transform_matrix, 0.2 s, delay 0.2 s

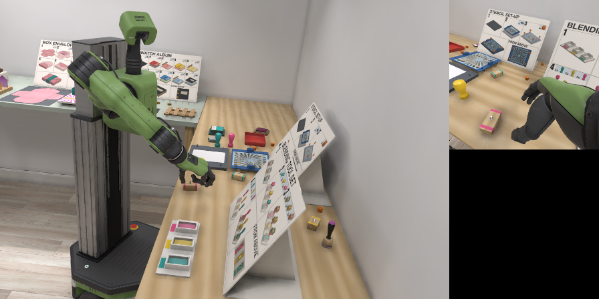R 476 -250 70, -16 34 -93, 90 43 0, 64, tips 15 7 124, 24 87 125, 6 86 125, -10 40 66. Base. Camera 963 -1289 675, -33 86 -39, 92 39 10
matrix: -0.395 0.905 -0.158 0.476 0.840 0.426 0.337 -0.250 0.372 0.000 -0.928 0.070; gripper: 0.064; thumb: 0.015 0.007 0.124; index: 0.024 0.087 0.125; middle: 0.006 0.086 0.125; ring: -0.010 0.040 0.066
base: 0.000 0.000 0.000

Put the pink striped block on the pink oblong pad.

matrix: -0.396 0.904 -0.162 0.479 0.839 0.428 0.335 -0.250 0.372 -0.003 -0.928 0.067; gripper: 0.065; ring: -0.011 0.040 0.066
base: -0.017 0.000 0.027
